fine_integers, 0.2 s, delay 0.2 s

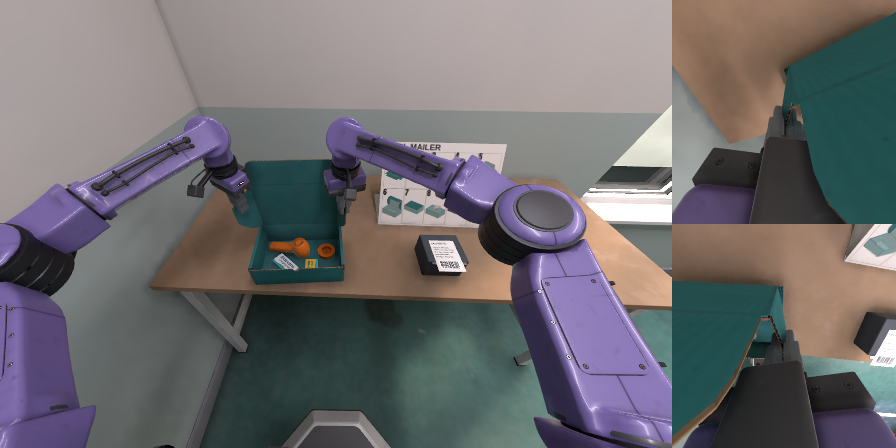R 609 -15 205, 11 0 -99, 29 -96 3, 6. L 609 272 205, 11 1 -99, -54 -84 -7, 7. Base. Head 1 45. Camera 131 1 613, 71 1 -70, 1 -100 0
60866,-1507,20474,30904,4534,1713,628,60875,27248,20514,-29723,8729,-1581,659,0,0,0,115,7809

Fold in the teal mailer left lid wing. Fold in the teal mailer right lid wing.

60223,-605,20140,31208,1660,2359,0,59796,25526,20175,-30910,3600,-2253,0,2,0,-3,119,7799
